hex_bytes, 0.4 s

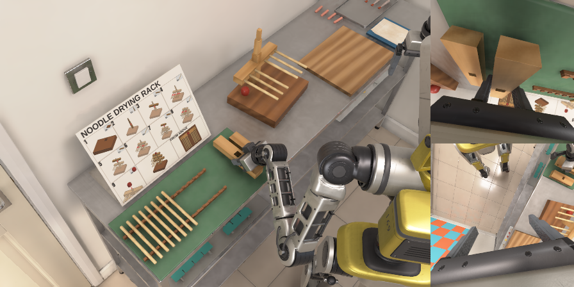R 546 809 829, 0 100 0, -99 0 17, 110. L 89 1205 817, -46 77 45, -70 0 -71, 40. Base. Camera 1253, 0 81 59, 100 0 0

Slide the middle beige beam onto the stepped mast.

80080080080080080000049F61D5F597D8039B6FDF800800800
